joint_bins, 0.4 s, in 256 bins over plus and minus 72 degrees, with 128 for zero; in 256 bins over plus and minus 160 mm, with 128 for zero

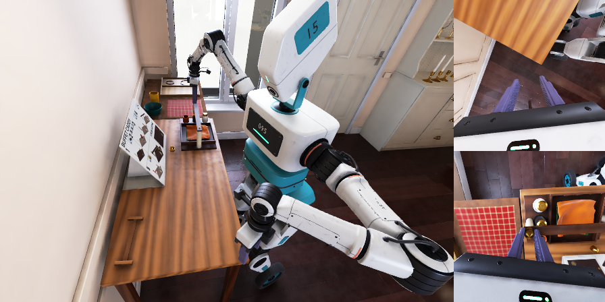R joints -20 134 -79 80 15 53 117, 122 -729 160, 0 0 -100, 47 88 0, 24. L joints 116 70 -110 130 -80 88 -12, 340 280 178, 0 0 -100, -94 -33 0, 55. Torso joints 331. Base. Camera 601 499 837, -41 -65 -64, -88 47 9

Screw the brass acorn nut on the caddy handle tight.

128 128 128 128 129 128 131 72 128 128 128 128 128 128 128 110 128 128 128 128
